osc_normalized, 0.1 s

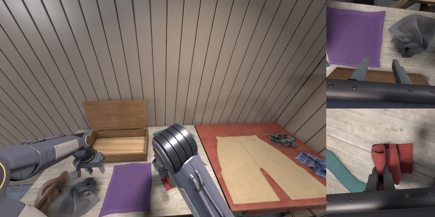R 392 -90 66, 11 -30 -95, -34 89 -32, 10. L 367 310 221, 0 0 -100, 1 100 0, 50. Base. Camera 61 -6 795, 83 -6 -56, -8 -100 0

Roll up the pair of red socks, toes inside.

[-0.008, 0.029, -0.005, -0.094, -0.038, -0.003, 0.89, 0.000, 0.000, 0.000, 0.000, 0.000, 0.000, 0.09, 0.000, 0.000, 0.000]
